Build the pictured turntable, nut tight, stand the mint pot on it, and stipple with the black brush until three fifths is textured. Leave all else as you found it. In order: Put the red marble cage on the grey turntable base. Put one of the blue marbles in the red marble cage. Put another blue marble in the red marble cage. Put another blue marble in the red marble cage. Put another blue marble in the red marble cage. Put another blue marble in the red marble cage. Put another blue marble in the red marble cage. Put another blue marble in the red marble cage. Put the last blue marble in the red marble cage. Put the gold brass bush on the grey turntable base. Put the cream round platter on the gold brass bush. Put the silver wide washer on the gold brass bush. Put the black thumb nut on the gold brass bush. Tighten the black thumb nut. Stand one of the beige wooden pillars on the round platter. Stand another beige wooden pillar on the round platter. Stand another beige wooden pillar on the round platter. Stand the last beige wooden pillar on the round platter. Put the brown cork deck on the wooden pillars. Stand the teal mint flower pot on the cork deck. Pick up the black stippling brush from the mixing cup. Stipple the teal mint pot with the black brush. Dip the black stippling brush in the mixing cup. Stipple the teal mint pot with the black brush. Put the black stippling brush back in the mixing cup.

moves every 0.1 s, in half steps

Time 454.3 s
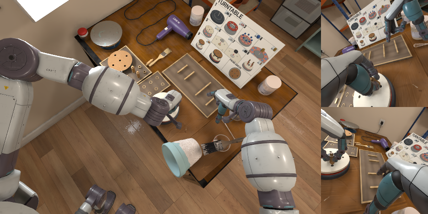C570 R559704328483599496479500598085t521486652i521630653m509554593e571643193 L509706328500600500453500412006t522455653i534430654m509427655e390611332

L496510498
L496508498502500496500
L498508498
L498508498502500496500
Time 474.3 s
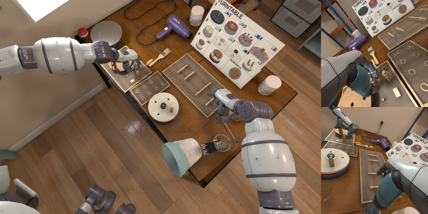C570 R559704328483598496479500598085t521486652i521630653m509554593e571643193 L454720395500600500424500435013t522458653i534426655m510424654e332631336

Lt500495500i500505500m500505500
Lt499501500i500505500m499500500
Li500506500
Lt500494498i500501499m499503499
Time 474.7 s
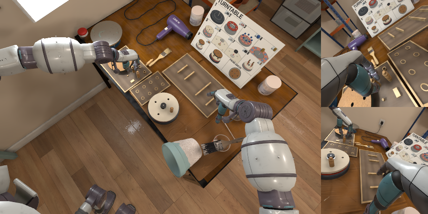C570 R559704328483598496479500598085t521486652i521630653m509554593e571643193 L454720395500600500424500435010t521459654i534432655m509424655e332631336

Lt501488497i499501499m500506499
Lt501486496i499502498m500506498
Lt501489497i499504498
Lt500491497m500507497
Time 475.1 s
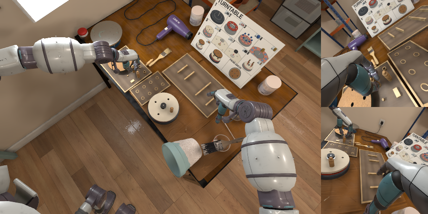C570 R559704328483599496479500598085t521486652i521630653m509554593e571643193 L454720395500600500424500435006t522455653i534432654m509425655e332631336

hold
L500498500t500490497m500508497
L500494500
L500490500
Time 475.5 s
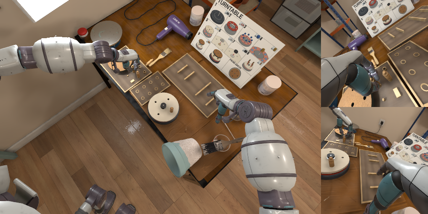C570 R559704328483598496479500598085t521486652i521630653m509554593e571643193 L454719395500600500424500435005t522455653i533433653m509425655e332630336

L500488500t500489497
L500486500
L500484498m499508496
L500482498t500488496m499509496e500486498
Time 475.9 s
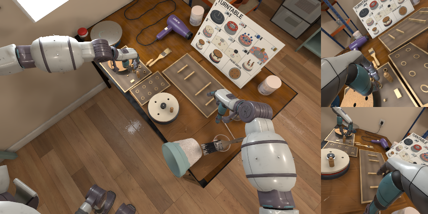C570 R559704328483598496479500598085t521486652i521630653m509554593e571643193 L454716394500600500424500435005t522455653i534433653m509425655e332630336

L500480498
L500474500
L498470500
L498452500t500488496m500509496
